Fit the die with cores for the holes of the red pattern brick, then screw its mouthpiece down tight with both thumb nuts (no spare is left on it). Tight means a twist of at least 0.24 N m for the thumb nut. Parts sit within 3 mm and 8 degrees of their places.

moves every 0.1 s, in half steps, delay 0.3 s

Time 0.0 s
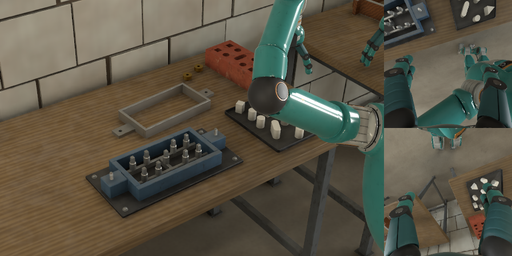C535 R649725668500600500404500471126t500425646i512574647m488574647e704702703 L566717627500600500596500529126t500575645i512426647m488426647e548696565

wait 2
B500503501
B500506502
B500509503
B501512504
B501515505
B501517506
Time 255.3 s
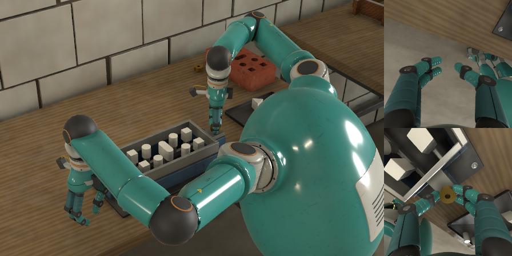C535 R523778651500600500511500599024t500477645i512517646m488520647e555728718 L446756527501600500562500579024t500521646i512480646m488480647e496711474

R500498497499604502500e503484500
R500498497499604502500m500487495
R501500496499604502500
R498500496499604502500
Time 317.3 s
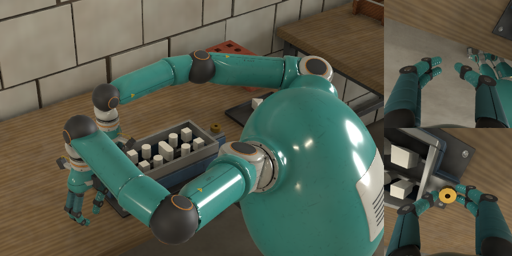C535 R450778595500600500463500407032t500473646i512523647m488523647e509722640 L446756527501600500562500579024t500521646i512480646m488480647e496710474

R500500500500396500500
R500500500500396500500
R500500500500396500500
R500500500500394500500
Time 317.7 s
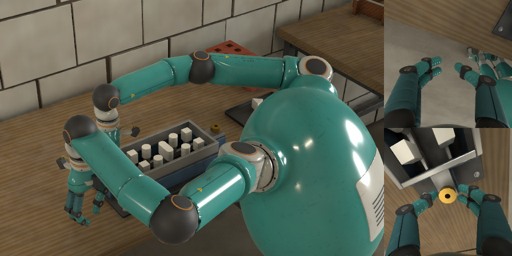C535 R450778596500600500539500408039t500471646i512527647m488527647e509722641 L446756527501600500562500579024t500521646i512480646m488480647e496710474

R500500500500396500500
R500500500500394500500
R500500500500394500500
R502500501500394500500
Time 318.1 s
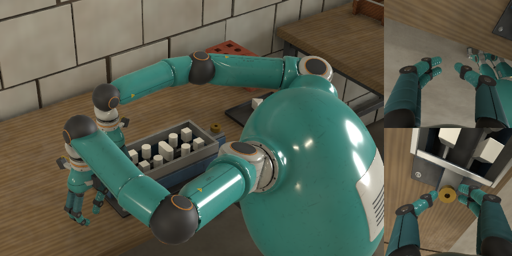C535 R450778596500600500592500461039t500471646i512528647m488527647e509723641 L446756527501600500562500579024t500521646i512480646m488480647e496710474

R502502501500396500500
R499502502500396500500i500501500
R500500500500396500500
R500500500499396502500
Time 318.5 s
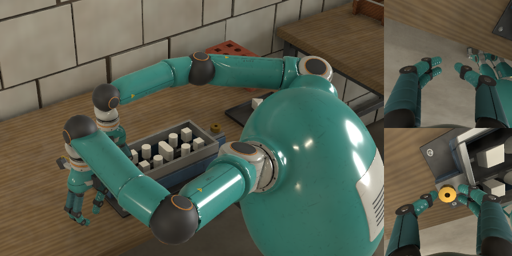C535 R450778596500600500588500547038t500471646i512526647m488527647e509723641 L446756527501600500562500579024t500521646i512480646m488480647e496710474

R499500502499394502500m500502500
R499500502500394500500
R498500499500394500500
R500500497500396500500
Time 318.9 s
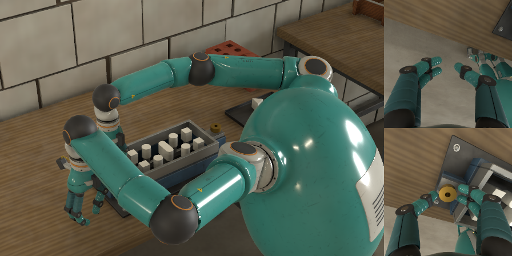C535 R450778595500600500540500592038t500471646i512527647m488526647e509723641 L446756527501600500562500579024t500521646i512480646m488480647e496710474

R500498500500396500500
R500498500500394500500
R499500502500394500500
R500502500500394500500
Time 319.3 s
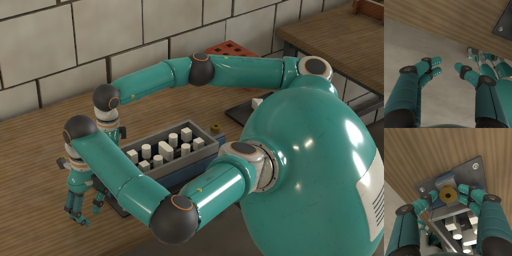C535 R450778595500600500464500593039t500471646i512527647m488528647e509724641 L446756527501600500562500579024t500521646i512480646m488480647e496710474

R500500500500396500500
R500500500500396500500
R500500503500400500500
R502500501500424500500
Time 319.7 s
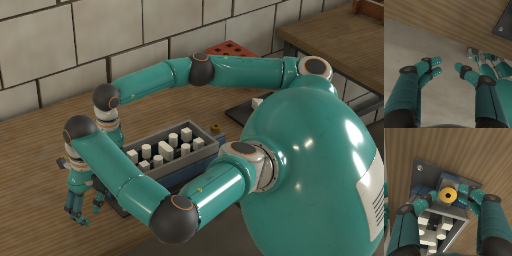C535 R450778595500600500408500540039t500471646i512527647m488528647e509724641 L446756527501600500562500579024t500521646i512480646m488480647e496710474

R500500500500452500500
R500500500501476498500
hold
hold
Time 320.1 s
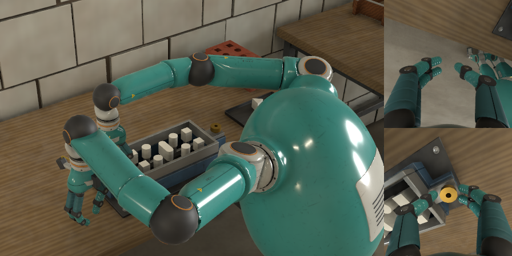C535 R450778596500600500405500469039t500471646i512527647m488528647e509724641 L446756527501600500562500579024t500521646i512480646m488480647e496710474

hold
Rt500506499i500495500m500495500
hold
Rt500506500i500495500m500495500
Rt500505500i500495500m500495500
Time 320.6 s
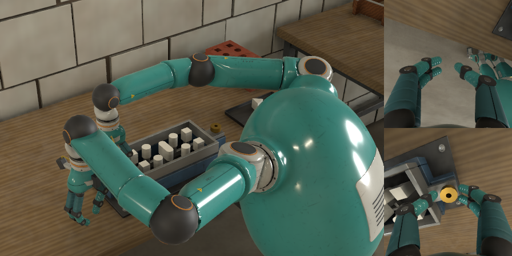C535 R450778596500600500407501463039t500471646i512527647m488528647e509724641 L446756527501600500562500579024t500521646i512480646m488480647e496710474

Rt500505500i500495500m500495500
Rt500499500i500499500m500495500
R500502500500510500500t500503499i500497499m500498499
R500502500500526500500t500507497i500494498m500496498
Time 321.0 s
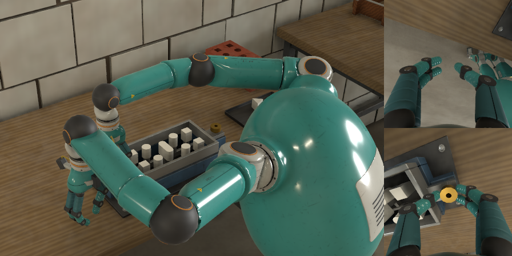C535 R450778596500600500407501463027t500478646i512523647m488522647e509724641 L446756527501600500562500579024t500521646i512480646m488480647e496710474

R500502500500552500500t500512496i500492497m500494497
R500500500500582500500
R500500500500600500500i500492498
R500500500500604500500
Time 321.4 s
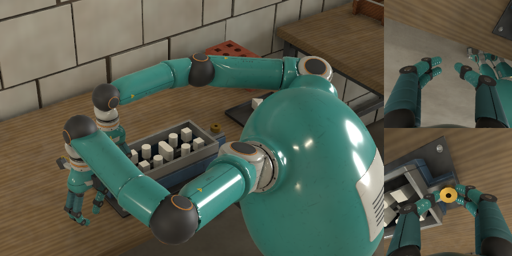C535 R450778596500600500404500471025t500478646i512521647m488520647e509724641 L446756527501600500562500579024t500521646i512480646m488480647e496710474

R498498499500604500500
R497498500500604500500
R499498502502606501500
R499498502502606501500
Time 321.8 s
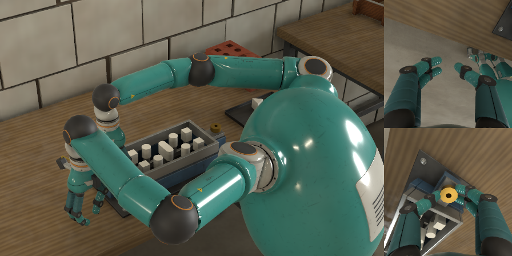C535 R450778595501600500411501546024t500479645i512521647m488520646e509724641 L446756527501600500562500579024t500521646i512480646m488480647e496710474

R499500502500606500500e499506502
R499500502500606500500
R500498503500606500500
R500498503500606500500
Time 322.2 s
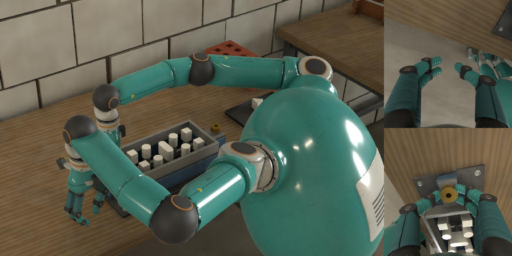C535 R450778595500600500460500592024t500479645i512521647m488520646e509723641 L446756527501600500562500579024t500521646i512480646m488480647e496710474

R500500503500606500500
R503500503501606498500
R503498503501604498500
R502498501500604500500
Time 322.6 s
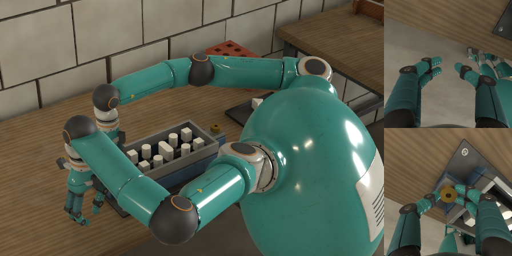C535 R450778595500600499546501589024t500479645i512521647m488520646e509724641 L446756527501600500562500579024t500521646i512480646m488480647e496710474

R502498501500604500500
R503500500501604498500
R503500500501606498500
R504500501500606500500
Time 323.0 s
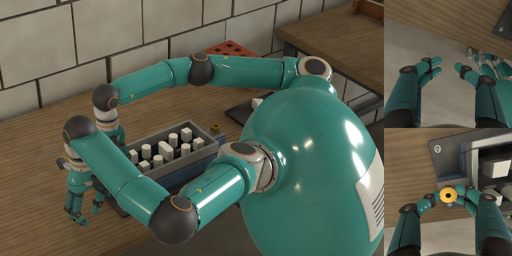C535 R449778596500600500592500540024t500478646i512521647m488519646e509724641 L445756527501600500562500579024t500521646i512480646m488480647e496710474

R504498501500606500500
R504498501500604500500
R503500500500604497500
R503498500498606499500
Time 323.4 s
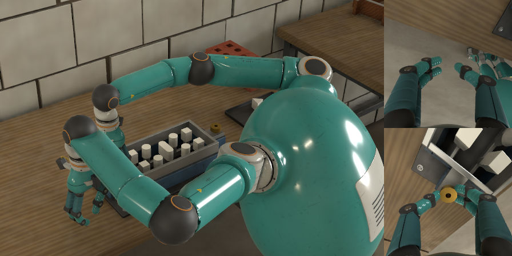C535 R450778596499600500589500455024t500478646i512521647m488519646e509723641 L445756527501600500562500579024t500521646i512480646m488480647e496710474

R503498500500606500500
R503498500500606500500
R503498500500604500500
R503498500500604500500
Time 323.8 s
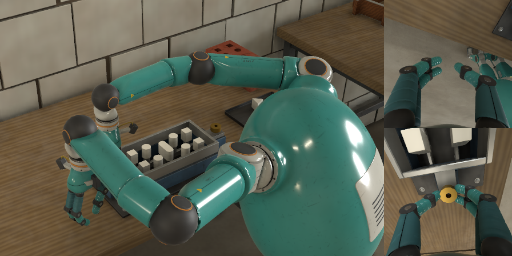C535 R450778596500600500532500405024t500479645i512521647m488520646e509722641 L446756527501600500562500579024t500521646i512480646m488480647e496710474

R501498498500590500500
R501498498498562499500
R501498498498534499500
R501498498500514500500
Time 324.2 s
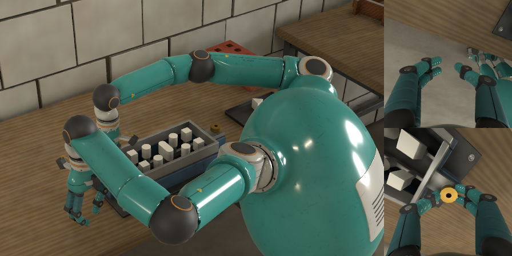C535 R450778596500600500457500410024t500479645i512521647m488520646e509721641 L446756527501600500562500579024t500521646i512480646m488480647e496710474

hold
hold
Rt500508498i500494498m500496500
Rt500503499i500498499m500499500
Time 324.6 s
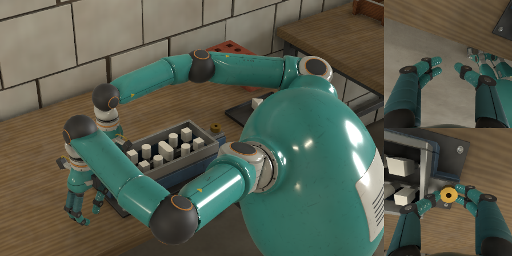C535 R450778596500600500438500421024t500479645i512521647m488520646e509721641 L446756527501600500562500579024t500521646i512480646m488480647e496710474

R501500498t500499500i500501500m500501500
Rt500498500i500502500m500502500
Rt500497500i500503500m500503500
Rt500496500i500504500m500504500
Rt500495500i500504500m500506500
Rm500504500
hold
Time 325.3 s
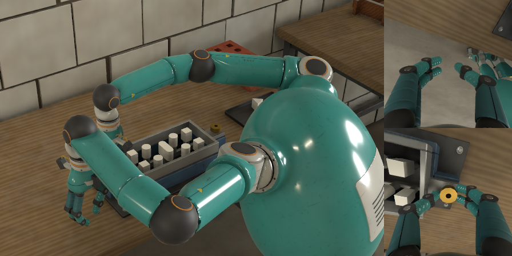C535 R450778596500600500438500421030t500476646i512524647m488523646e509721641 L446756527501600500562500579024t500521646i512480646m488480647e496710474

hold
R499500502500496500500
R500500500500482500500
R500500500500462500500
R500500500500432500500
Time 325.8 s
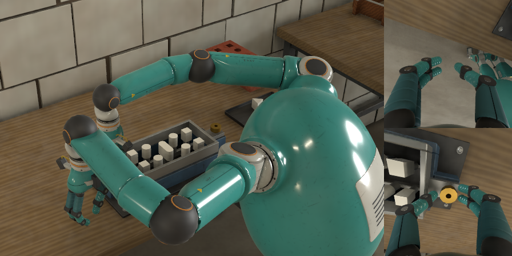C535 R450778596500600500438500421039t500471646i512527647m488527646e509721641 L446756527501600500562500579024t500521646i512480646m488480647e496710474

R500500500500410500500
R500500500500398500500
R500500500500396500500
R500500500500396500500
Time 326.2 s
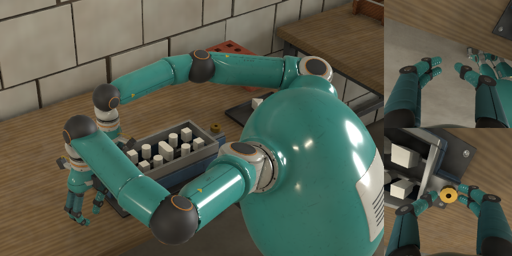C535 R450778596500600500472500404039t500471646i512527647m488527646e509722641 L446756527501600500562500579024t500521646i512480646m488480647e496710474

R500500500500394500500
R500500500500394500500
R500500500500396500500
R500500500500396500500
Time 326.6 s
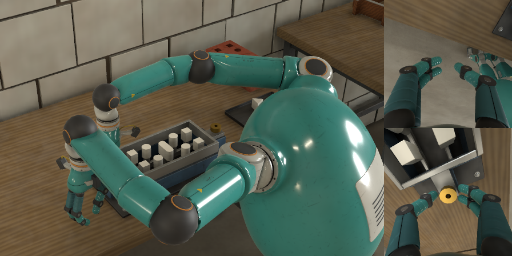C535 R450778596500600500547500412039t500471646i512527647m488527646e509722641 L446756527501600500562500579024t500521646i512480646m488480647e496710474

R498502499500396500500
R498500499500394500500
R501500498500394500500
R500500500500396500500
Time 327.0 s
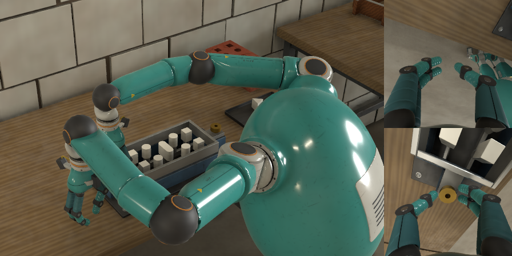C535 R450778596500600500595500470039t500471646i512527647m488527646e509723641 L446756527501600500562500579024t500521646i512480646m488480647e496710474

R502500501500396500500
R502500501500394500500
R499500502499394502500
R500500500500396500500
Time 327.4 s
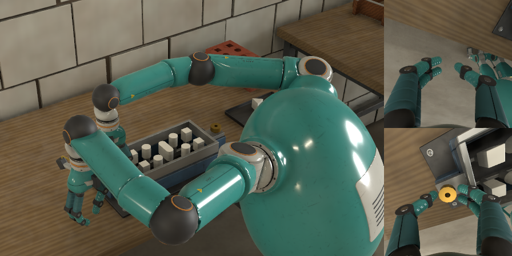C535 R450778596500600500593500537038t500471646i512526647m488527646e509723640 L446756527501600500562500579024t500521646i512480646m488480647e496710474

R500500500500396500500m500502501
R500500500500394500500
R499500502500396500500
R500500500500396500500
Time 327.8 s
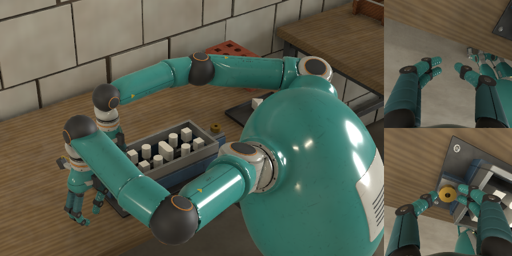C535 R450778596500600500539500592038t500471646i512527647m488526646e509724641 L446756527501600500562500579024t500521646i512480646m488480647e496710474

R501500498498396499500
R500500500498394499500
R500500500499394502500
R500500500499394502500
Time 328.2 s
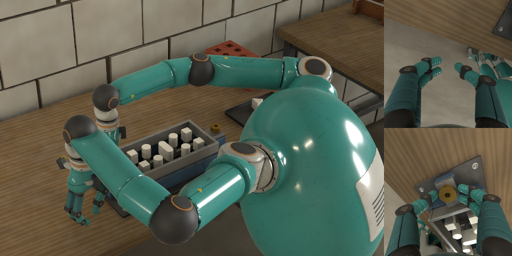C535 R450778596500600501464500593039t500471646i512527647m488528647e509724641 L446756527501600500562500579024t500521646i512480646m488480647e496710474

R500500500500394500500
R500500500500396500500
R500500500500400500500
R500500500500424500500
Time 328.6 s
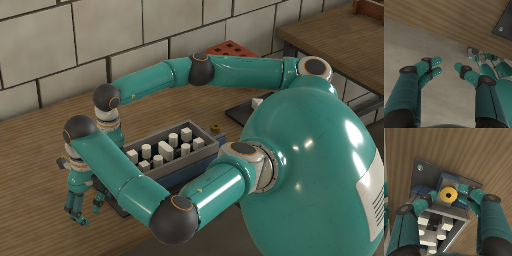C535 R450778596500600500408500540039t500471646i512527647m488528647e509724642 L446756527501600500562500579024t500521646i512480646m488480647e496710474

R500500500500452500500
R500500500500478500500
hold
hold
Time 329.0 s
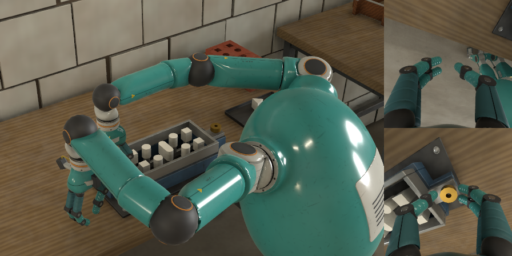C535 R450778596500600500405500468039t500471646i512527647m488528647e509725641 L446756527501600500562500579024t500521646i512480646m488480647e496710474

Rt500505500i500495500m500495500
Rt500506500i500494500m500494500
Rt500506500i500494500m500494500
Rt500506500i500494500m500494500
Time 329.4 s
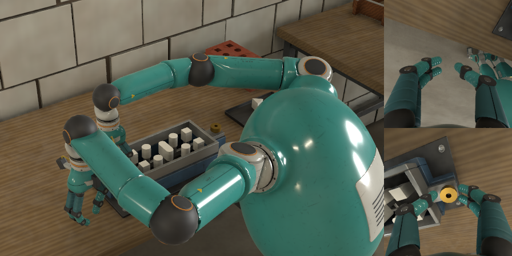C535 R450778596500600500407500463039t500471646i512527647m488528647e509725641 L446756527501600500562500579024t500521646i512480646m488480647e496710474

Rt500506500i500494500m500497500
Rt500502499i500498499m500498499
Rt500505498i500496498m500495498
Rt500509496i500494497m500492497
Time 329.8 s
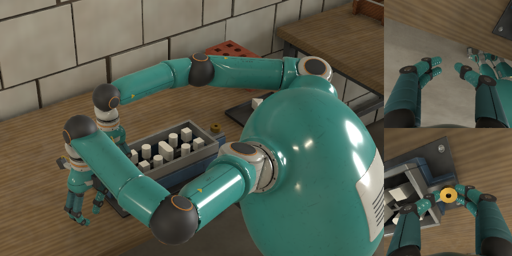C535 R450778596500600500407500463026t500478646i512520647m488522647e509725641 L446756527501600500562500579024t500521646i512480646m488480647e496710474

R500500500500502500500t500511496i500492497m500491497
R500500500500518500500
R500500500500538500500i500493498
R500500500500566500500
R499500502500592500500
R499500502500604500500
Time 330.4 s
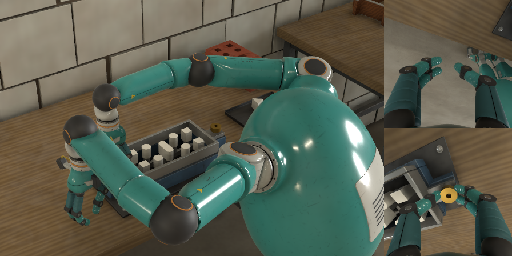C535 R450778596500600500403500476024t500479645i512519646m488521647e509725641 L446756527501600500562500579024t500521646i512480646m488480647e496710474

R500500500500606500500
R500500500501604498500
R500500503501604498500
R500498503500604500500
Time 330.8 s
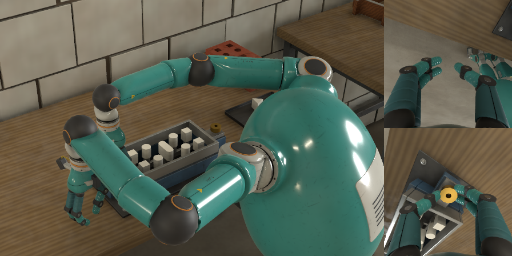C535 R450778595500600500411500546024t500479645i512519646m488521647e509724641 L446756527501600500562500579024t500521646i512480646m488480647e496710474

R500498503500606500500
R500498503500606500500e500506503
R502498504500606500500
R503498503500606500500
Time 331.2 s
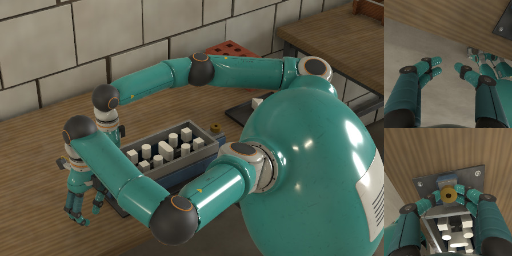C535 R450778595500600500460500592024t500479645i512519646m488521646e509724641 L446756527501600500562500579024t500521646i512480646m488480647e496710474

R503498503501604498500
R502498501501604498500
R502498501500604500500
R503498503500606500500
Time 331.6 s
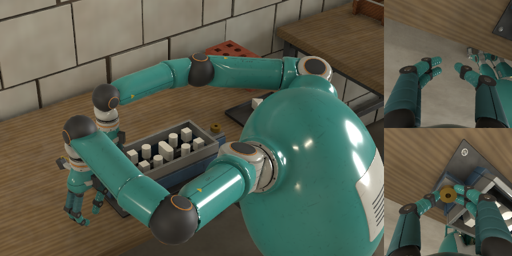C535 R450778596500600499537501593024t500478646i512519646m488520646e509725641 L445756527501600500562500579024t500521646i512480646m488480647e496710474

R504498501501606498500
R503498500501606498500
R503498500500604500500
R503498500500604500500
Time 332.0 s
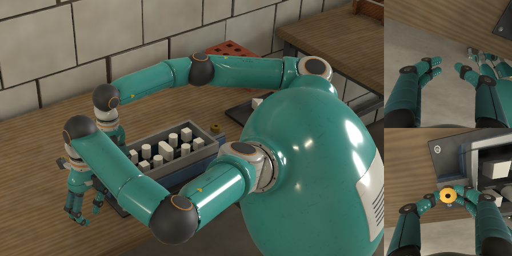C535 R450778596500600500592500540024t500478646i512518646m488520646e509724641 L446756527501600500562500579024t500521646i512480646m488480647e496710474

R501498498500604500500
R501498498500604500500
R502496501500604500500
R500496500500604500500
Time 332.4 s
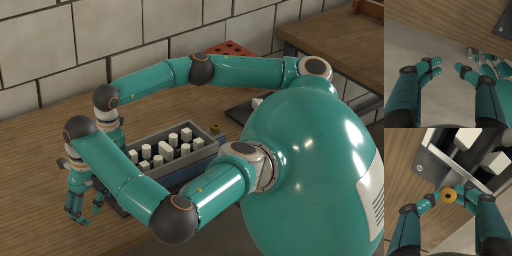C535 R450778596500600500593500464024t500478646i512518646m488520646e509724641 L446756527501600500562500579024t500521646i512480646m488480647e496710474

R500496500500606500500
R500498500500606500500
R500498500500606500500
R501498498500606500500
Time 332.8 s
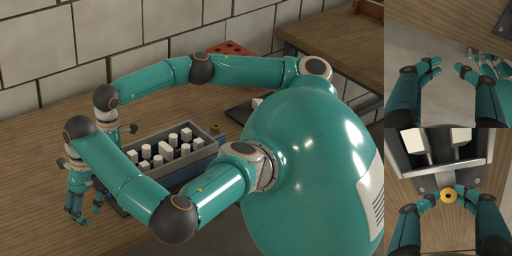C535 R450778596500600500533500405024t500478646i512519646m488520646e509723641 L446756527501600500562500579024t500521646i512480646m488480647e496710474

R501498498500600500500
R500498500500576500500
R500498500500548500500
R500498500500522500500
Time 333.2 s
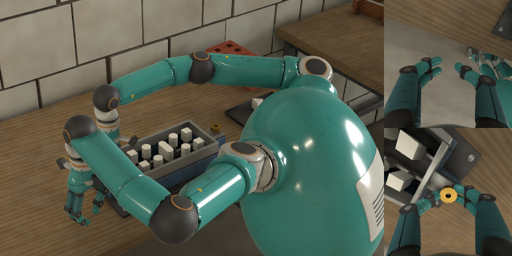C535 R450778596500600500465500406024t500478646i512519646m488520646e509722641 L446756527501600500562500579024t500521646i512480646m488480647e496710474

hold
R500498500500502500500
hold
hold
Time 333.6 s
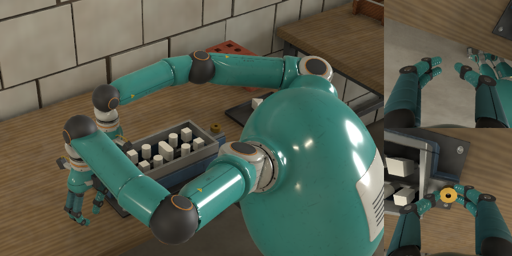C535 R450778596500600500439500421024t500478646i512519646m488520646e509722640 L446756527501600500562500579024t500521646i512480646m488480647e496710474

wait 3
R500496500
hold
hold
Rt500509497i500496499m500495499
Rt500503499i500498499m500498499
R500498500t500499500i500501500m500501500
Rt500498500i500502500m500502500
Rt500497500i500503500m500503500
Rt500496500i500504500m500504500
Rt500496500i500506500m500504500
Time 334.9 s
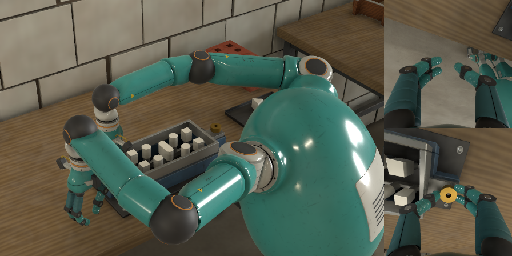C535 R450778596500600500438500421027t500477646i512520647m488522647e509722640 L446756527501600500562500579024t500521646i512480646m488480647e496710474

hold
hold
R501500498i500501500
R501500498500496500500
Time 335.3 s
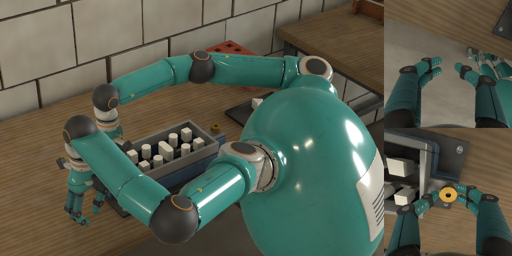C535 R450778596500600500438500421035t500473646i512524647m488526647e509722640 L446756527501600500562500579024t500521646i512480646m488480647e496710474

R500500500500482500500
R500500500500464500500
R500502500500436500500
R502500501500412500500
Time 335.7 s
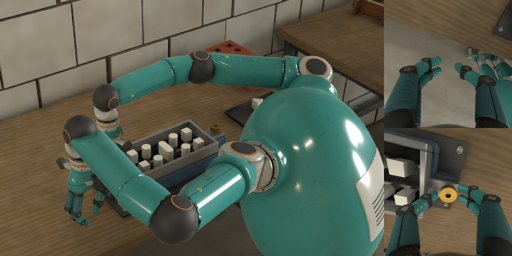C535 R450778596500600500439500421038t500472646i512527647m488527647e509722640 L446756527501600500562500579024t500521646i512480646m488480647e496710474

R502500501500400500500
R499500502498398499500
R500502500498398499500
R500500500500400500500
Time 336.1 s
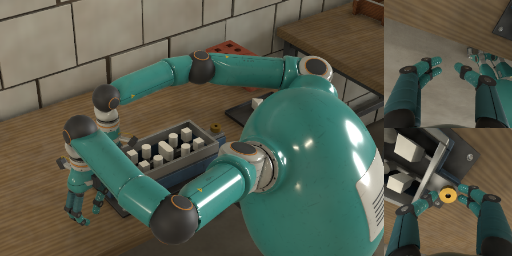C535 R450778596500600500479500402038t500472646i512527647m488527647e509722641 L446756527501600500562500579024t500521646i512480646m488480647e496710474

R500500500500398500500
R500500500500400500500
R500500500500398500500
R500500500499398502500
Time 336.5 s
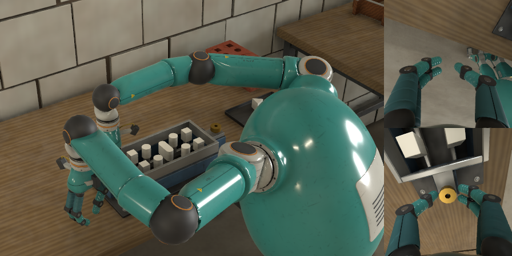C535 R450778596500600500559500419038t500472646i512527647m488527647e509723641 L446756527501600500562500579024t500521646i512480646m488480647e496710474

R501500498499398502500
R500498500500400500500
R500498500500400500500
R500500500500398500500
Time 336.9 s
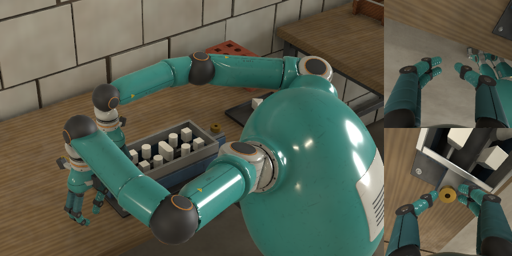C535 R450778596500600500598500482038t500472646i512527647m488527647e509723642 L446756527501600500562500579024t500521646i512480646m488480647e496710474

R500502500500398500500
R500502500500400500500i500502500
R500500500499400502500i500501500
R499500502499404502500
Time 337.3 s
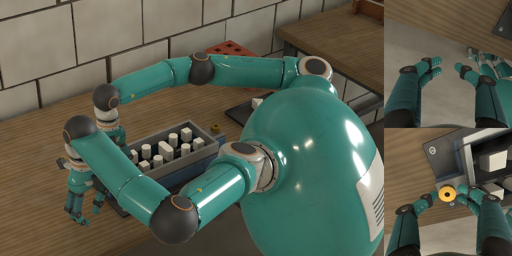C535 R450778596501600500589500546037t500472646i512526646m488527647e509723641 L446756527501600500562500579024t500521646i512480646m488480647e496710474

R499500502500426500500m500502500
R498500499500454500500
R500500497500478500500
hold
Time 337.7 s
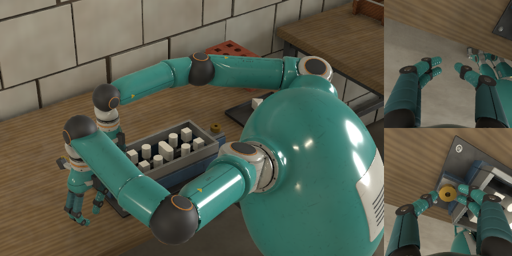C535 R450778596500600500535500594037t500472646i512527647m488526647e509724641 L446756527501600500562500579024t500521646i512480646m488480647e496710474

hold
R499500502500500500500
hold
R500500500
